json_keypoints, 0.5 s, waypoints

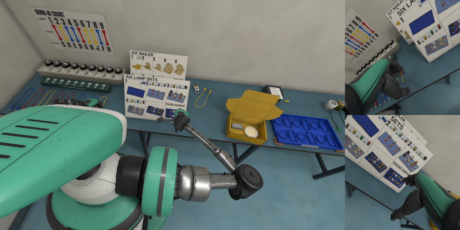R 418 -232 963, 8 0 -100, 100 5 8, 96, tips 15 -10 124, 21 103 125, 4 103 125, -13 104 121, -28 102 103. L 424 242 959, 5 0 -100, -100 0 -5, 41, tips 15 -19 124, 21 -75 125, 4 -75 126, -12 -75 121, -27 -77 109. Base. Camera -89 -224 1746, 58 3 -82, 11 -99 5
{"right": {"points": [408.0, -232.1, 1082.1, 360.2, -234.3, 957.7, 475.6, -228.7, 967.3], "thumb": [15.2, -9.7, 123.8], "index": [21.4, 103.1, 124.7], "middle": [4.1, 103.5, 125.3], "ring": [-12.7, 104.3, 121.4], "little": [-28.2, 102.3, 103.4]}, "left": {"points": [418.3, 242.4, 1078.7, 393.6, 242.4, 957.3, 454.8, 242.1, 960.3], "thumb": [15.2, -18.7, 124.3], "index": [20.7, -75.3, 125.1], "middle": [3.9, -74.7, 125.6], "ring": [-12.4, -75.4, 121.3], "little": [-27.5, -77.0, 109.4]}, "base": [0.0, 0.0, 0.000]}

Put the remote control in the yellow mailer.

{"right": {"points": [407.3, -232.7, 1082.3, 359.5, -234.8, 957.9, 475.0, -229.2, 967.5], "thumb": [15.2, -9.1, 123.4], "index": [21.4, 103.5, 124.8], "middle": [4.2, 103.2, 125.3], "ring": [-12.6, 103.8, 121.3], "little": [-28.2, 102.3, 103.7]}, "left": {"points": [417.5, 241.8, 1079.2, 392.9, 241.8, 957.8, 454.1, 241.5, 960.9], "thumb": [15.3, -18.8, 124.3], "middle": [3.9, -74.6, 125.1], "ring": [-12.4, -75.5, 121.3], "little": [-27.5, -77.2, 109.4]}, "base": [-1.0, 126.3, 0.000]}
